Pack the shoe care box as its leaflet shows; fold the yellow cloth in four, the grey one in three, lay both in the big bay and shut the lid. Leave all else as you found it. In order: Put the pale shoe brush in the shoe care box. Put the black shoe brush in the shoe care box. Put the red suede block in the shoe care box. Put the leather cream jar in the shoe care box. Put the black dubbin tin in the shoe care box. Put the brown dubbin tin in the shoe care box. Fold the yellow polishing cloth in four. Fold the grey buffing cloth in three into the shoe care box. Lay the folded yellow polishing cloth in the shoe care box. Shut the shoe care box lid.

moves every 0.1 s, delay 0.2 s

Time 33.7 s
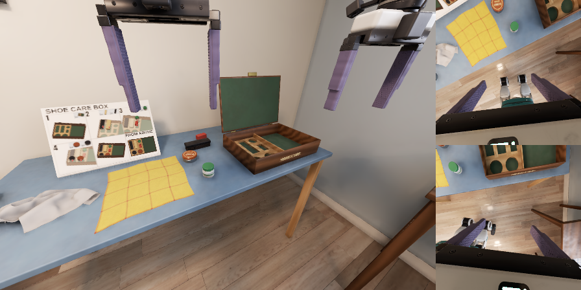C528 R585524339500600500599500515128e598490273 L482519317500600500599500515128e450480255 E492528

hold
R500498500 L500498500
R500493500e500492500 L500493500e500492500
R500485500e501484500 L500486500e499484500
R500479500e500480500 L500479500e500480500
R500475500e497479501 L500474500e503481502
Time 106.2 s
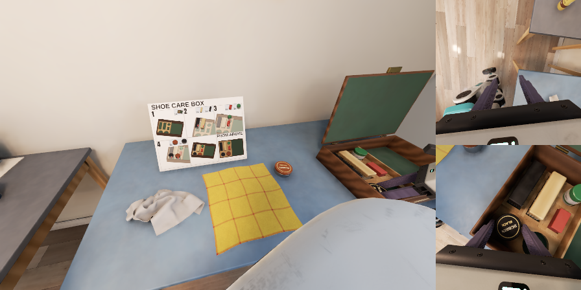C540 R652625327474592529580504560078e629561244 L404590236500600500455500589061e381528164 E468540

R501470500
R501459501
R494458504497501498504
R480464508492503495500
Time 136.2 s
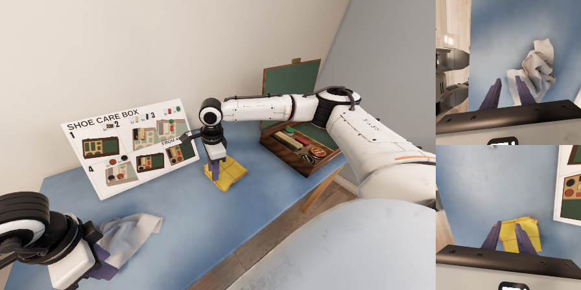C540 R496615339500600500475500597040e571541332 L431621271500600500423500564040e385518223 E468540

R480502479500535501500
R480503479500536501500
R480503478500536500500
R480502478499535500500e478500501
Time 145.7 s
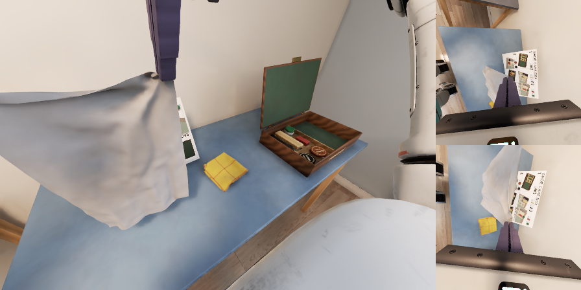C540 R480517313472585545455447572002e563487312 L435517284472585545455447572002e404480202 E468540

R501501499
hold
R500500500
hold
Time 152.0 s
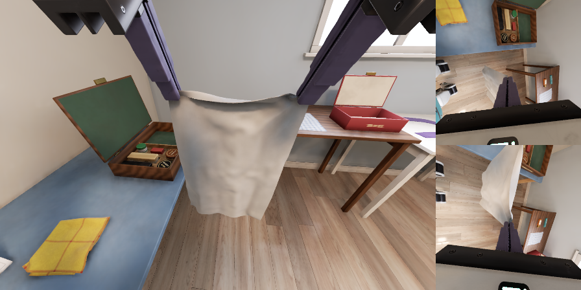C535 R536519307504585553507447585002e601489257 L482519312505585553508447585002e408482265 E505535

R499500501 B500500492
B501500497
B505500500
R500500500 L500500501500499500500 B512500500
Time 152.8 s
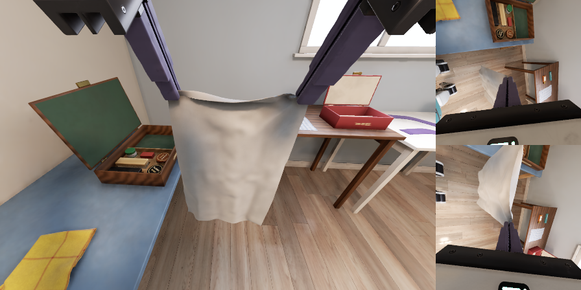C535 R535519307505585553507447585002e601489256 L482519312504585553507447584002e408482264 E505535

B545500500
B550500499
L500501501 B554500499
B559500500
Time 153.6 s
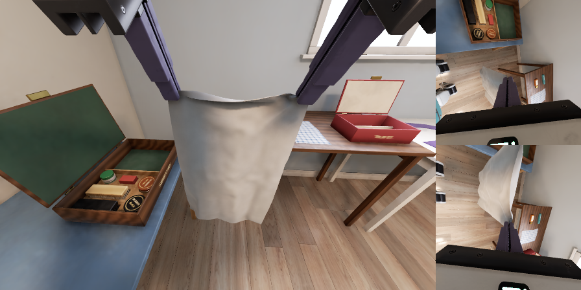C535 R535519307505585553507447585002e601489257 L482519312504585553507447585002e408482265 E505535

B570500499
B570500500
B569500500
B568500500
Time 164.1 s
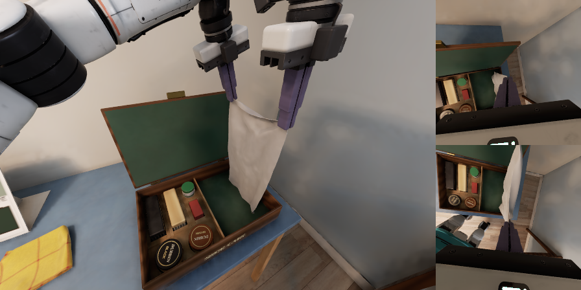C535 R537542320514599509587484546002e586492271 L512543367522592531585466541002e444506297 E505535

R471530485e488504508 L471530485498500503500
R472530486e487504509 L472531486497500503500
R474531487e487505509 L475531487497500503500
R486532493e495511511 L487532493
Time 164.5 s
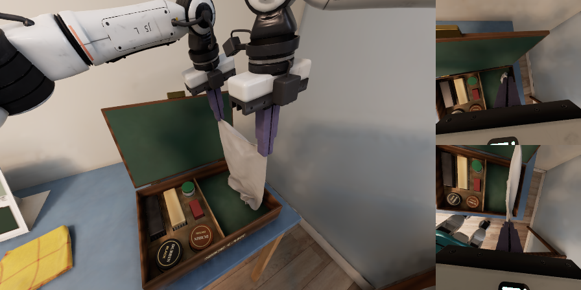C535 R525556314516598508587482546002e580493275 L500557361518594530586471542002e427509297 E505535

R500534500e505518512 L501534500499500502500
R514534508e514518508 L515534508
R524533513e518517505 L523533513
R526532515e520516503 L526531514
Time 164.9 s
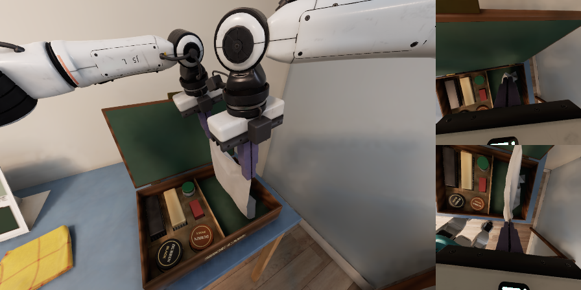C535 R521571312516598508587482546002e581499279 L496571359515595527587474543002e426515299 E505535

R526532515 L526531514
R526532514 L525532514
R527532514 L526532514
R526532514 L526531514
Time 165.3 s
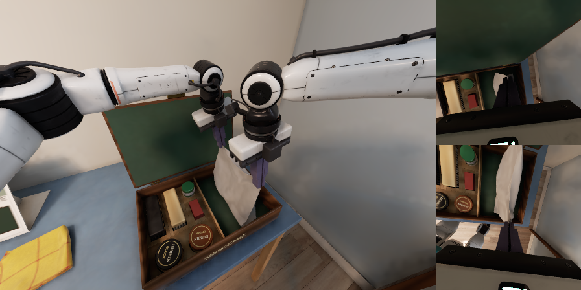C535 R532585318515599508587483546002e590507281 L507586365514595527587475543002e439523303 E505535

R523532512e512515501 L523531513500500500500
R506532504e501512505 L507532505497500500500
R487532494e490511510 L489532495493500499500
R475530488 L475530489490501499500
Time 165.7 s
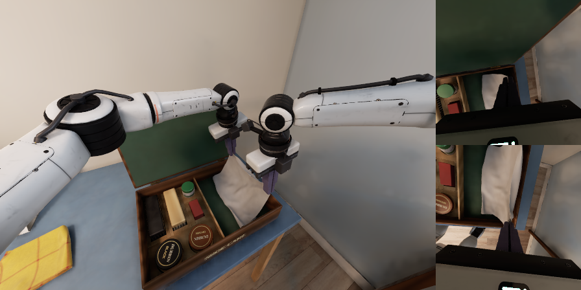C535 R542598323515599508587483546002e594513281 L517598371514595526587475543002e450531304 E505535

R471527486501500499500 L471528486490501499500
R473526486502500497500 L473527486495501497500
R475525487504500493500 L474526487501500494500
R476524488505500490500 L476524488506500491500
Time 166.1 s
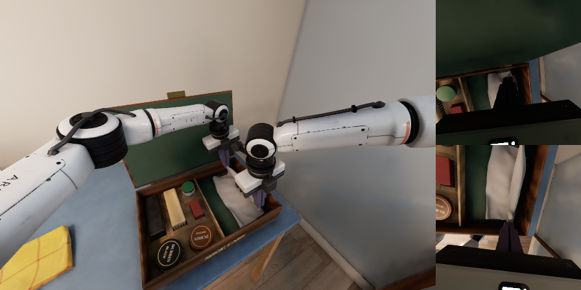C535 R532613318517598509587481546002e583519288 L507614366516598513587479545002e440539305 E505535

R479523489506500488500 L479522489509500490500e447505491
R483519491506500490500 L484518491508500491500
R488514493505500492500 L488513493506500493500
R493507497 L493507496503500496500
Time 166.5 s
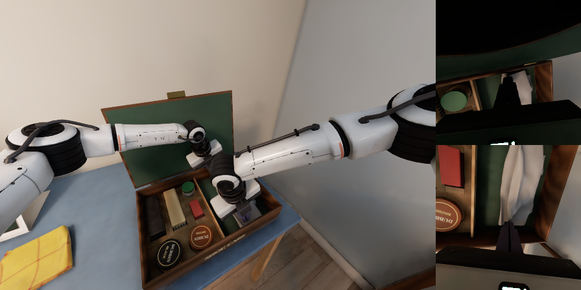C535 R522624313532593516582464543002e563524293 L497624361529593523583464542002e418542302 E505535

R498502499501500499500 L498502498501500499500
Re497497499 L501500500
hold
hold
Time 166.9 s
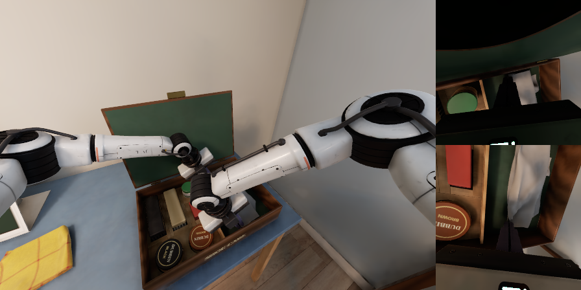C535 R519627312537591520580458542002e557525293 L495627359533590527581458541002e413543300 E505535

hold
hold
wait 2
R496500498500500500521 L495500497500500500521
R491498495500500500532 L490498495500500500531
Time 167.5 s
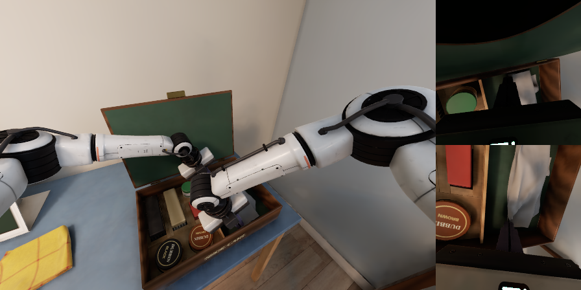C535 R520627312537591520580458542002e557524293 L495627360533590527581458541002e413543300 E505535

R486493493 L486492494
R485486493 L486485492
R490474495 L490472494
R495463497 L495461497
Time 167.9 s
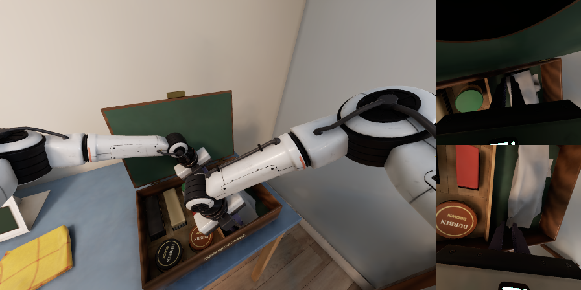C535 R516625310537591520580458542032e554524293 L491625358533590527581458541023e409542299 E505535

R498459497e506475493 L496457496499499500500
R501459498499501500500e508475492 L493459492497495501500
R508465496500504502500 L485466480492486502500
R517473493501507504500 L477476468487477502504
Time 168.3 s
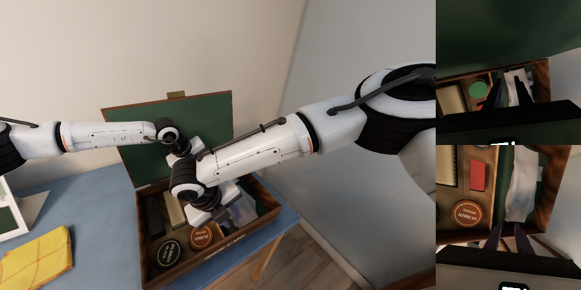C535 R513608308537591520581458542034e556514289 L487607355533591527580458542033e403533295 E505535

R524483493501509506500 L472486461485471503500e486480487
R528492493501511507503 L469494459484468504506
R529496494501512507500 L468498463485468503500
R529497496500512506500 L468500468488469503500
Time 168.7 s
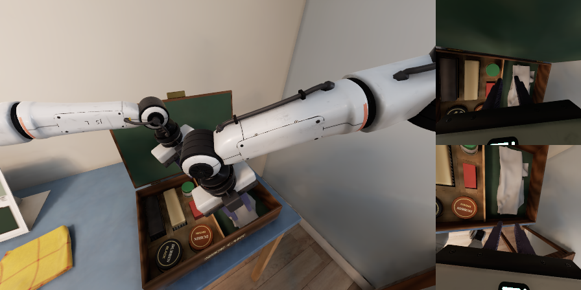C535 R521598306532593517588464532034e572508286 L477598341521596520559472575034e397524290 E505535

R529496497500512506500 L469501473490472503500
R531495496500513507500e541498483 L471501477492473502504
R531495495500514507500e541499480 L467502478492470502500
R530496495500513507500e539503479 L463503477493468502500
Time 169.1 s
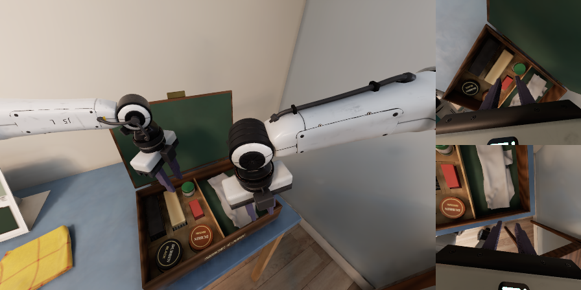C535 R534596303524596513595474514037e590507280 L463597327511599510520488597043e389523283 E505535

R529496494499512506500e536504478 L465503481495471501500
R528496492499511505503 L469503485496474501503
R530496489499511505500 L466504486496472501500
R532496486499512505500 L462506485497468501500e479508471
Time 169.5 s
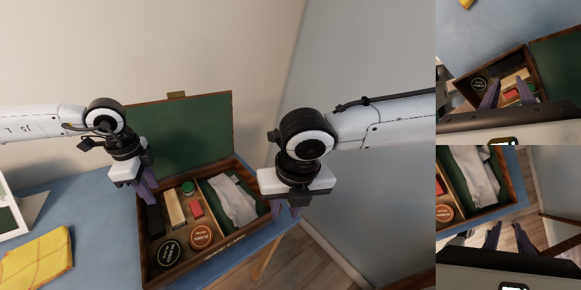C535 R548594301516598509599484495037e607509270 L448598318506600505475496597046e380525273 E505535

R530496485498511504500 L463506486498469500500e480509469
R527496485498509504500 L465506488498472500503
R530497480498509504500 L465507489498473500500
R536497474498510504500 L465508490498472500500
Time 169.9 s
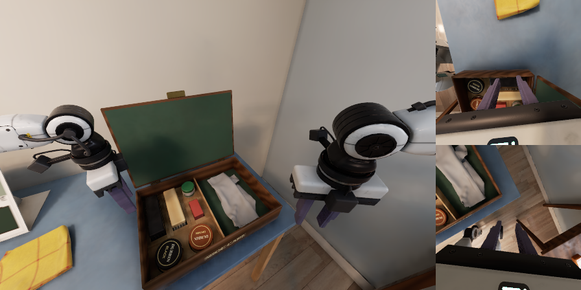C535 R560592296510599505598491480040e619512259 L434600313504600504438500578046e373528263 E505535

R538496470498510504500 L463509489499470500500
R536496470498510503500 L461511488499469500500
R528497476498508502500 L465511489499472500500
R520498483498505501500 L469510490499475500500
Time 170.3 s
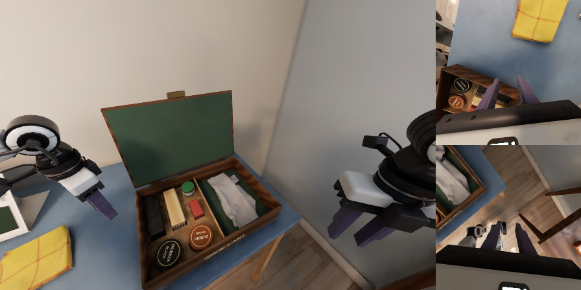C535 R576591283502600502593499464040e635526233 L415604307504600503408502538049e365539245 E505535

R511499492 L465512489498472500500
R503500498 L459515486498467501500
L457517483498465502500
L459517483498466502500e501515471
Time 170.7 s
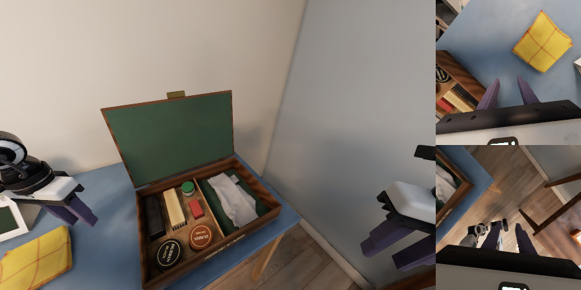C535 R584590277500600500591500458040e637532225 L400610302503600503400504494049e363546231 E505535

R500500500500501500500 L468514486498473502500e502514480
R500500500 L477510490499482501500
R500500500500500500500 L488505495499491501500
L497501498499497501500
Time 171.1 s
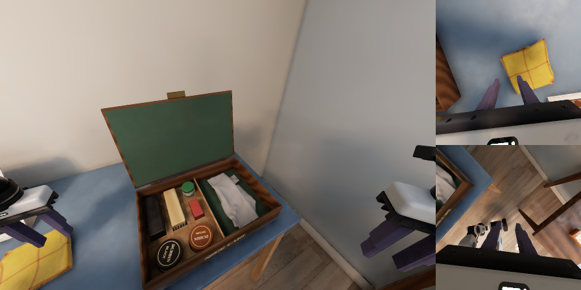C535 R584590277500600500591500458040e637532226 L384617295501600501413501450049e364552221 E505535

hold
hold
hold
hold
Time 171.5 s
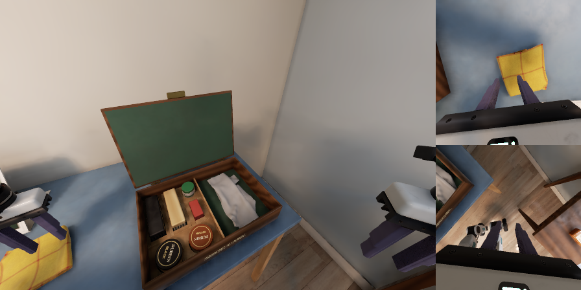C535 R584590277500600500591500458040e637532225 L382617294500600500416500446049e364552221 E505535

R501500500
hold
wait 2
L510496505500508500500
L521491511501518500497
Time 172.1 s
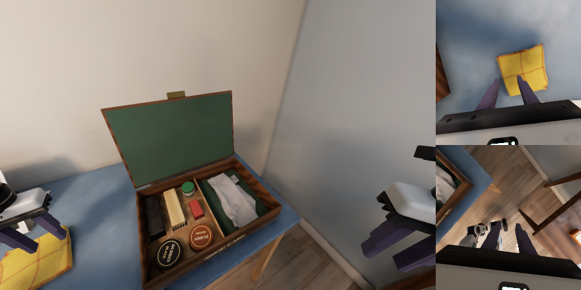C535 R584590277500600500591500458040e637532225 L382617294500600500416500446049e364552221 E505535

R501500501 L532487515501526501500
L541484518501532501500
R500500500 L544483519501535501500
L543485517500534500500
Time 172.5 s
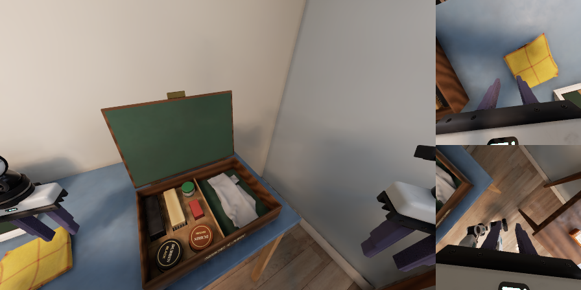C535 R584590277500600500591500458040e638532225 L393613299499600501403499474046e363548228 E505535

L538488513500529500500
R498500501500499500500 L532491511501524500496
R490501505500496500500 L533491511501525500500
R479503510500492500500e493481522 L538490512500529500500e512478534
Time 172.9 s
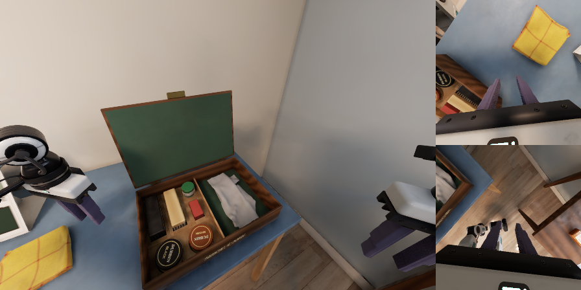C535 R584590277500600500591500458040e637532225 L411607306498600502403497522042e365539244 E505535

R469506516500488500500e488474535 L539491513500530501500
R464506518500486500500e483474542 L537492513501528501500
R467505516500487501500e483480536 L534494511500526501500
R471505514501489501497 L533495511500525500496
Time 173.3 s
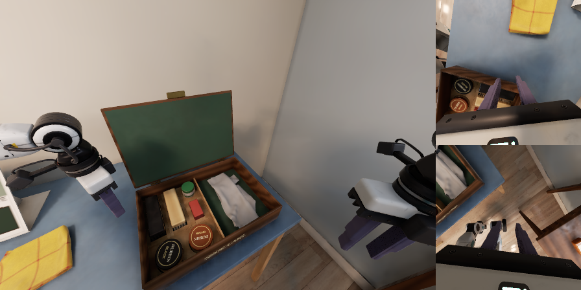C535 R571592283501600499597499474040e632521241 L429602312497600504425495566042e373528263 E505535

R471505515501489501500 L537494514500528501500
R469505516500488501500 L540494516500531501495
R470505516500488501500 L536496515500528501500
R471505515500489501500 L531497514501524501500
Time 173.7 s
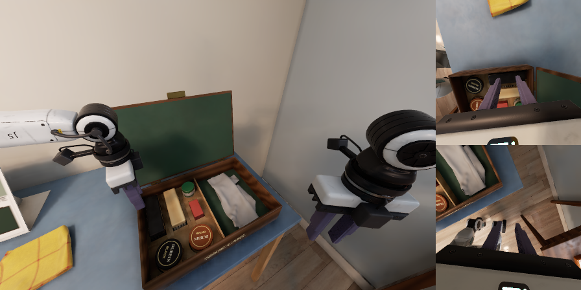C535 R560594289501600500599499490037e626516252 L443600317497600504455495589042e380524273 E505535

R471505514501489501500e477494525 L532498516501527501500
R471505514501489501500 L536499520500530501500
R470505515500488501500 L535499522500530502500
R469505516500488500500 L532500522500528502500
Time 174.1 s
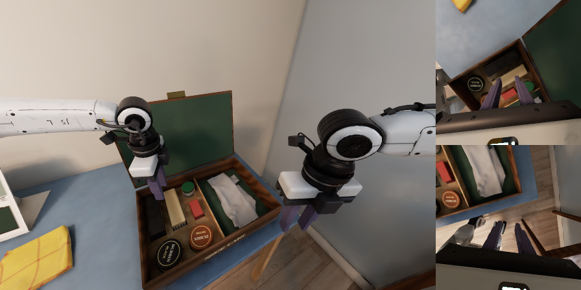C535 R545597297500600500600500509037e612513268 L461599326496600506502494600037e397521288 E505535

R471505514501489500500 L529501522500526502500
R473504513501490501500 L527501524500526502500e531500515
R471505515500489501500 L530502531501530502500
R469506516500488501500e470503518 L532504538500534502500
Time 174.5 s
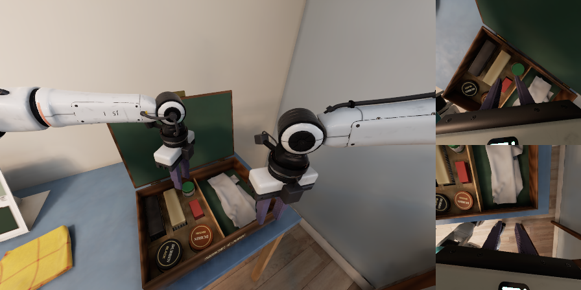C535 R532599303501600500596500527037e600514278 L474599336495600506543496590037e412521297 E505535

R471507515501489500500 L531508542500535503500
R475510512501490500500 L529512540501533503500
R482520509500493501500 L521521530501524502500
R489530506500496501500 L511529518501513501500
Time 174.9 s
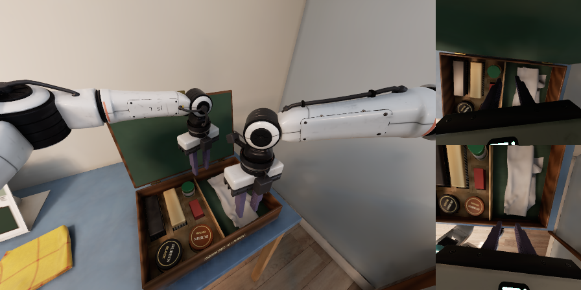C535 R519602309501600500590499543037e587516286 L488602353495600508582500557037e431527303 E505535

R495530503 L504529509501506500500
R498523501501499500500 L500524503
R500512499 L499513500
L499504500
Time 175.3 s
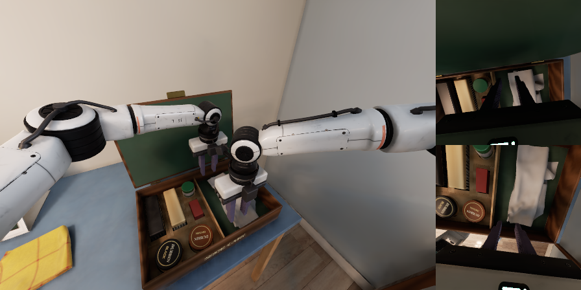C535 R516614311500600499588500547037e584523289 L491614358495599509589500546037e437534305 E505535

R501500500
L500500500
R499502501500500500492 L500502500500500500485
R496511502502500497500e487500504 L498511500
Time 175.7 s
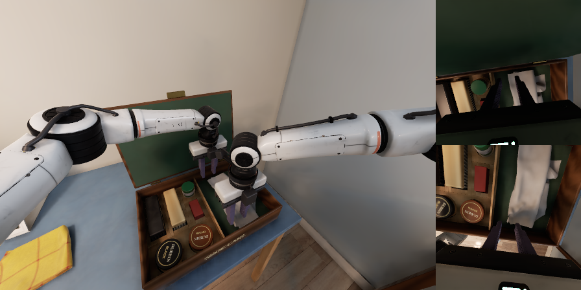C535 R516615311500600500588500547037e584524289 L491615358495599509589500546037e437535305 E505535

R494521504503500495487e478503507 L497522501499500500477
R493525504503500494500 L496527501
R495526504503500495500 L498526501499500499500
R497522502502500497500 L499521500
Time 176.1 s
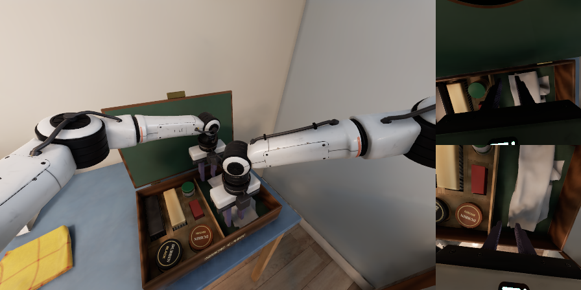C535 R514623312507600503588493547024e576526292 L490624358495600508589500546016e437539305 E505535

R499517500 L499516500
R500509500 L500509500
R501503500500500500492
R501502500500500500500 L497503498
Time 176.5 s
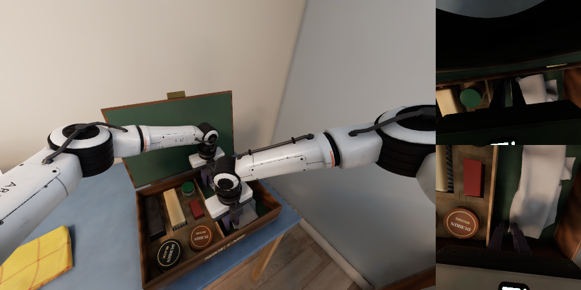C535 R513630313510599505588489546024e572530294 L489630359496600508589500546014e438543306 E505535

R501502500500500500493 L494503497
R502502500 L492503496
R502501499500500500495 L492502496500500501503
L496497498
